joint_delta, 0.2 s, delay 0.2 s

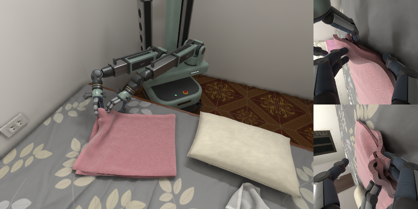R joints 70 96 79 55 -65 113, 430 -686 96, 86 -20 -47, -45 11 -88, 80, tips 0 -49 145, 12 48 147, -12 48 146. L joints -65 92 223 3 -34 -4, 401 -604 55, 33 -78 -53, -21 49 -85, 80, tips 0 49 146, 12 -48 147, -12 -48 147. Torso joints 83. Camera 1068 -612 775, -63 28 -73, 39 92 1

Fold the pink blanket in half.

R499505501498498505515t500492500i500508500m500507500 L492496495472543535515t500508500i500493500m500493500
